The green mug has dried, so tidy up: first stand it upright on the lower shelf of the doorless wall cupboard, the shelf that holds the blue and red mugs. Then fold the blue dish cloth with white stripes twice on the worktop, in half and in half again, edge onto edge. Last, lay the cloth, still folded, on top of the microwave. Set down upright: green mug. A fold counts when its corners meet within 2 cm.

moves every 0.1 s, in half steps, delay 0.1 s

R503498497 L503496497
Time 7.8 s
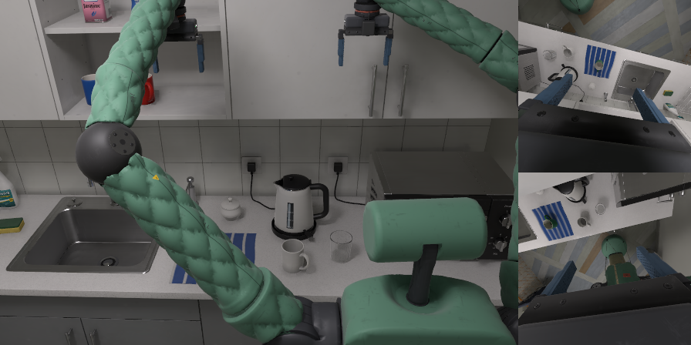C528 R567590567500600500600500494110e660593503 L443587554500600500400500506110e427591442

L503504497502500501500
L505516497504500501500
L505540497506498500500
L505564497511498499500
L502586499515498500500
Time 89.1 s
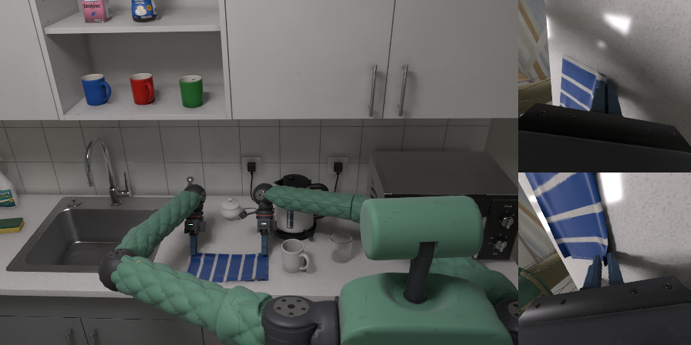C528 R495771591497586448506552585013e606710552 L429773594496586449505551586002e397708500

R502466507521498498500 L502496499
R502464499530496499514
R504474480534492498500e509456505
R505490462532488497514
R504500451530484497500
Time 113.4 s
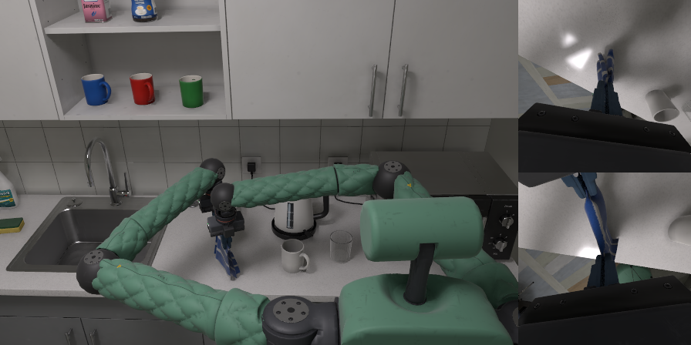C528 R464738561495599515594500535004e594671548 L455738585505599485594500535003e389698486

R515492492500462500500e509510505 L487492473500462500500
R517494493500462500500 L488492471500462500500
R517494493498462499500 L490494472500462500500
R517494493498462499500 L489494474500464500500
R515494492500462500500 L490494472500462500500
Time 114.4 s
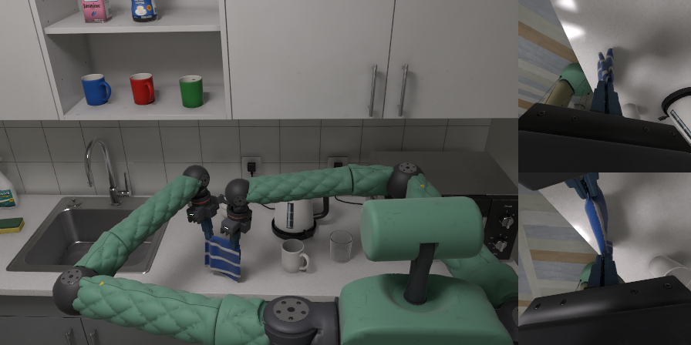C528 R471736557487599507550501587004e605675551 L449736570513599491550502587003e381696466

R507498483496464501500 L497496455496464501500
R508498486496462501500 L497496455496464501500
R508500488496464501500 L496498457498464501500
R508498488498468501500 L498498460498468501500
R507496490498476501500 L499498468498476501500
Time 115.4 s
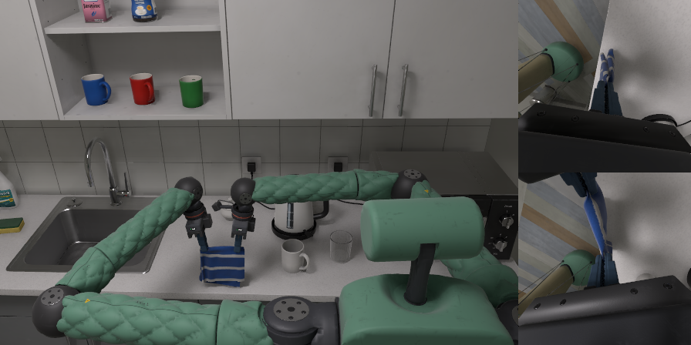C528 R473736553484599496506505600004e609682553 L447736555516599493506506600003e377695449

hold
hold
hold
hold
hold
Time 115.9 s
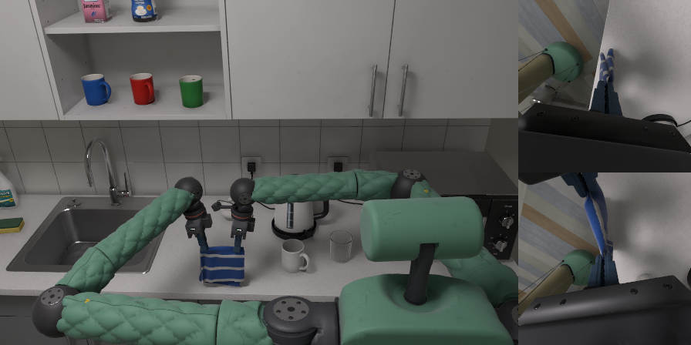C528 R473736553484599496506505600004e609682553 L447736555516599493506506600003e377695449

hold
hold
hold
hold
hold
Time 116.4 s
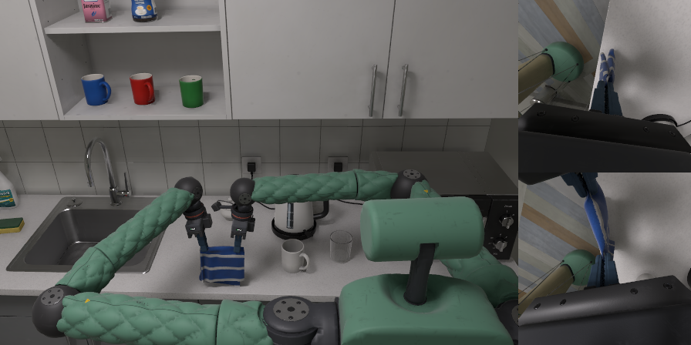C528 R473736553485599496506505600004e609682553 L447736555516599493506506600003e377695449

hold
hold
hold
hold
hold
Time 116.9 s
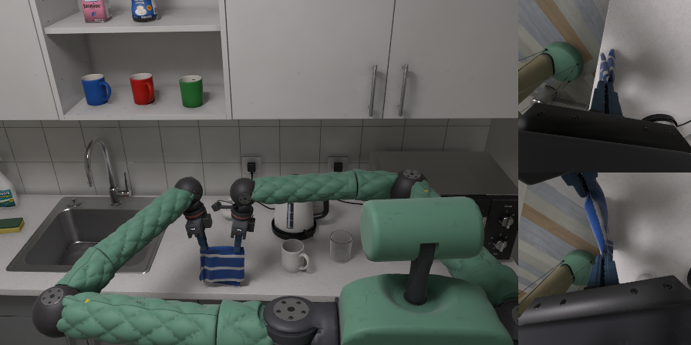C528 R473736553484599496506505600004e609682553 L447736555516599493506506600003e377695449

hold
hold
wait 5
R502500486 L500500485
R500504471498500499500e486508498 L501504469498500501500
R501508450496500501500e486508498 L499508449
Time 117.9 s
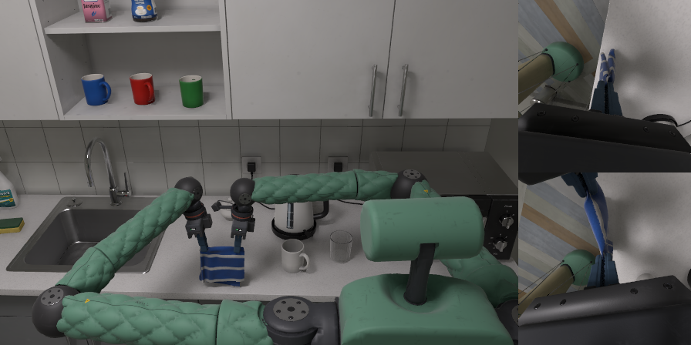C528 R473736552484599496506505600004e609682553 L447736554516599493506506600003e377695448

R499514441496500501500 L498514439496500501500
R501528448496500501500 L499528448494500500500
R500538471493500502500 L500540471493500502500
R504544507489500501500 L502544509491500502500
R506540544489500501500 L504538541489500501500
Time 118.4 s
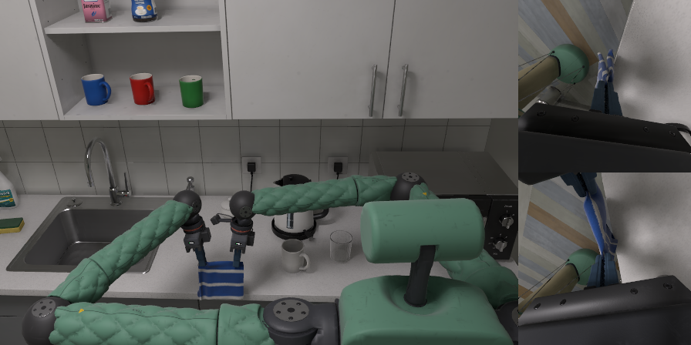C528 R472743541484598492506509599004e608686553 L446743542515598489506510599003e376694439

R507526567489500501500 L506524569489500501500
R508512578491500502500e490530497 L508512578491500502500e515514596
R507506580491500502500e486524498 L507506580491500502500e520512600
R508506578491500502500e480526496 L508506578491500502500e524508601
R506514575489500501500e475534494 L508514578491500502500e529518599
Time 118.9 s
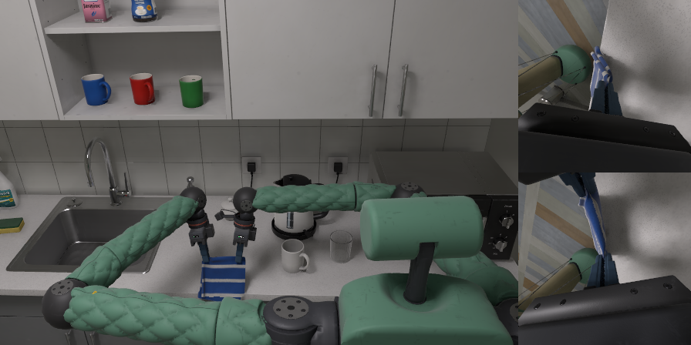C528 R473750558483597482506519598004e609694554 L447750560514597480506520598003e379697459

R507520580489500501500 L507518580491500502500e532518600
R507524580491500502500 L506526577489500501500
R507526580492500500500 L507526580489500501500
R507526573491500502500 L506526575491500502500
R507528567491500502500e448528486 L506528571491500502500
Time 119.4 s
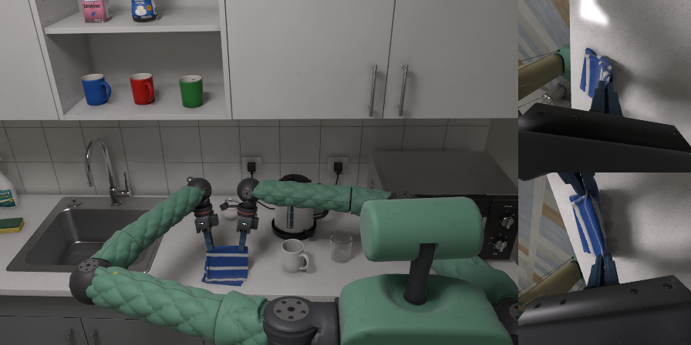C528 R475756579483595473506529596004e605702553 L448756581514594470506529595003e387701482

R507532561492500500500 L506532562493500502500
R505532552494500500500 L506534550493500502500
R505538539496500501500 L503538539
R505540531498500501500 L503538532498498501500
R502536520498500499500 L504534522498498501500
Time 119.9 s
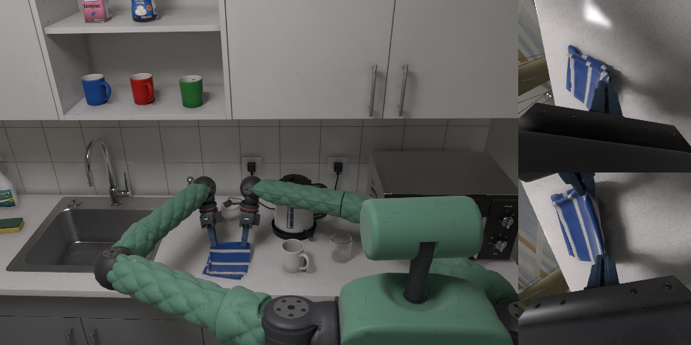C528 R476765595482592465506536593004e597708550 L449766597513592463506536593003e396705498

R504524516498502499511 L504524516498500501511
R503508509 L503508511
R503492509502500501518 L503490511502500501519
R503472511 L504474514504500499500e514494521
R502462515506500500505 L504462516506500500504
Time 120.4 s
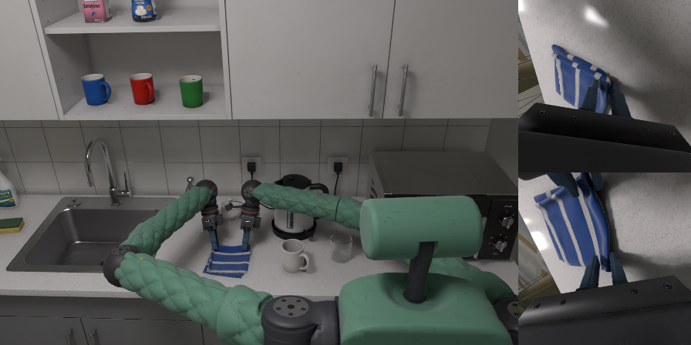C528 R476771600482592464506538592022e593711549 L450771602513591462505538592022e399708503

R503460511513500500500 L503458511513500500500
R503464505521500498509 L503462505521500500509
R503470497530500499500e506466506 L502470494528500498500
R500480485532500497504 L500480485532500497505
R503486484528500498500 L501488484528500498500
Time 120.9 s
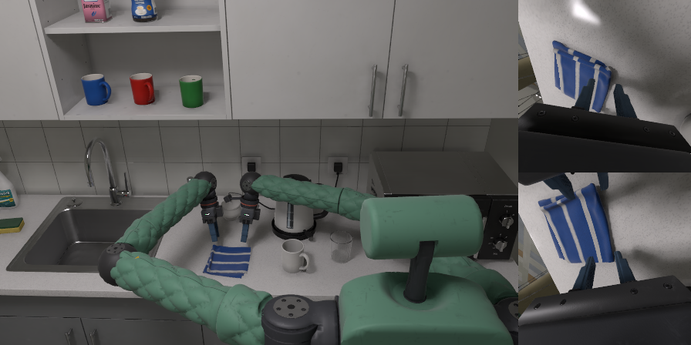C528 R476763603483596477506524597036e596703551 L450763604514596475506524597035e396704499

R500490487521500500500 L501490490521500500500
R504494495 L503494497511500499500
L502498499
R502498499
hold
